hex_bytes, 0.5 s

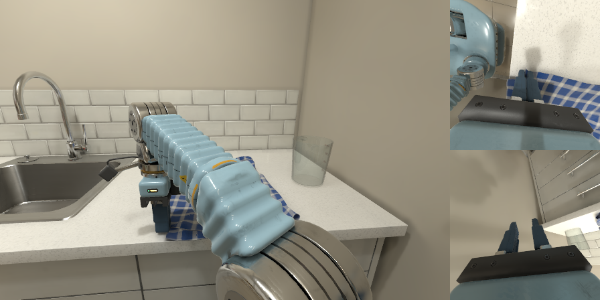R 321 213 74, 32 76 56, -87 0 50, 30. L -134 276 356, -1 100 0, -9 0 100, 5. Camera 1203, 0 29 96, 100 0 0

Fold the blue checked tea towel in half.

7FE804803800800800ADD72E7517B280487B81AFFF
